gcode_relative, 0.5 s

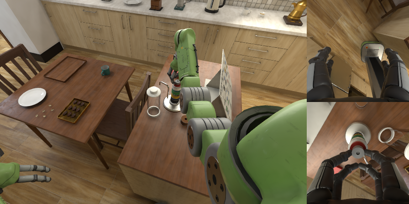R 628 -468 204, 7 0 -100, 2 100 0, 25, tips 18 -19 147, 18 21 147, -18 8 143, -18 -6 143. L 417 306 201, 0 0 -100, 0 -100 0, 126, tips 18 74 147, 18 -74 147, -18 -74 147, -18 74 147. Base. Head -28 50. Camera 104 -38 792, 57 -30 -77, -47 -88 0

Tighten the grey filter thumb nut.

T1 G91 G1 X-9.8 Y-14.1 Z-1.2 A0.0 B0.0 C-59.1 S9.9
T2 G91 G1 X-0.3 Y0.0 Z0.1
